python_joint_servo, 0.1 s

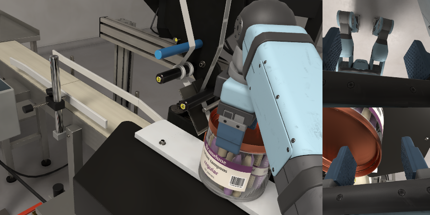R joints 81 99 -61 98 91 -105 -55, 394 -728 303, 8 -5 -100, -81 58 -9, 67. L joints 104 12 -81 88 -77 102 -102, 550 -25 335, 0 0 -100, 0 -100 0, 94. Torso joints 186. Camera -4 -555 566, 86 -9 -50, -4 -99 11
right.servo_j([1.413, 1.726, -1.061, 1.715, 1.594, -1.839, -0.953])
right.gripper.move(0.067)
left.servo_j([1.810, 0.211, -1.420, 1.537, -1.339, 1.774, -1.774])
left.gripper.move(0.094)
torso.move(0.186)

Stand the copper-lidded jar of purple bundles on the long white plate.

right.servo_j([1.427, 1.709, -1.019, 1.709, 1.594, -1.896, -0.945])
right.gripper.move(0.077)
